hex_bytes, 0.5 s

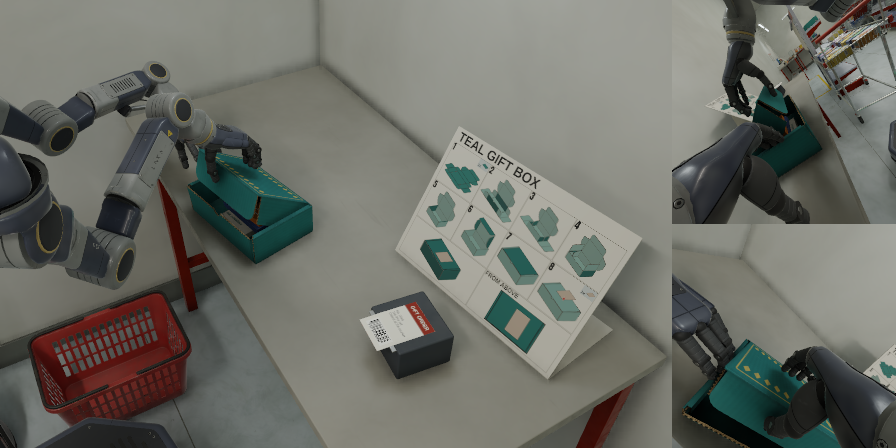R -228 829 1132, 4 100 3, 74 -5 67, 69, tips 15 5 124, 21 89 125, 4 90 125, -12 90 122, -28 90 109. L -334 908 1243, 22 94 -27, -63 35 70, 96, tips 15 12 123, 21 -102 125, 4 -105 125, -13 -107 121, -28 -103 103. Base. Camera 1774, 0 66 75, 100 0 0

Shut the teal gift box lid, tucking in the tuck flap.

8008008008008008007078008008008008008008008008008008008008008008008008008008008008001A18008008008068028067FE7EF80B800800800800800800800800800
